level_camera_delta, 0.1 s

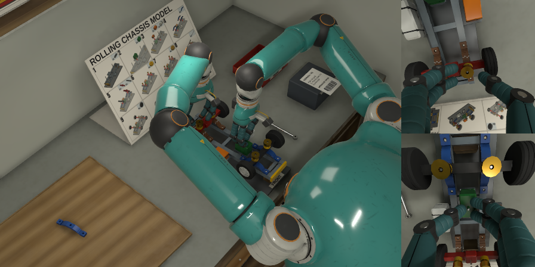R 112 1204 1071, -1 100 0, -62 0 -78, 5, tips 0 -11 146, 12 11 147, -12 10 147. L -17 1182 1133, 0 100 0, -79 0 -61, 30, tips 0 24 145, 12 -23 147, -12 -23 146. Base. Camera 1315, -1 74 67, 100 1 0

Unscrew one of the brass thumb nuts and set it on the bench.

R501512501500500499502t500498501i500498500m500500500 L498501502499558500501t500500500i500499500m500499500 B500500500
